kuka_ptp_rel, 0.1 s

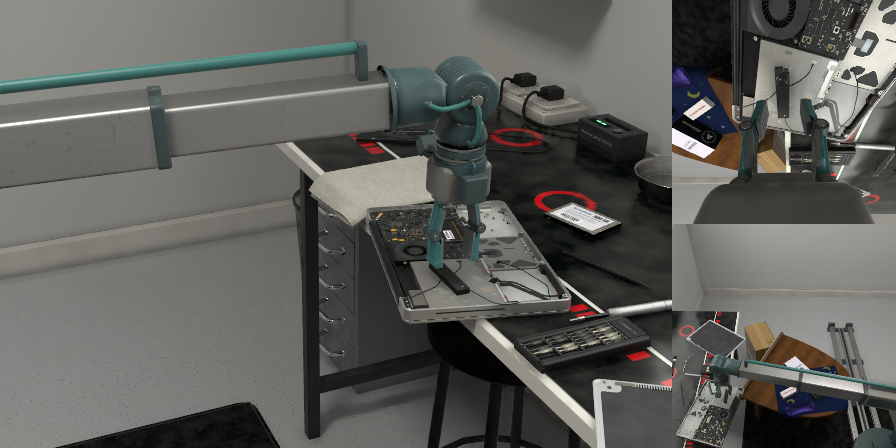R joints 10 93 261 248 1 -93 -101, 1002 -166 817, 0 2 -100, 100 1 0, 42. Torso joints 505. Camera 407 -1171 1406, 35 83 -43, 92 -39 0

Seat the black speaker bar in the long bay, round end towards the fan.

PTP_REL {A1 -0.07, A2 -0.31, A3 0.6, A4 0.7, A5 -0.16, A6 -0.06, A7 0.45}
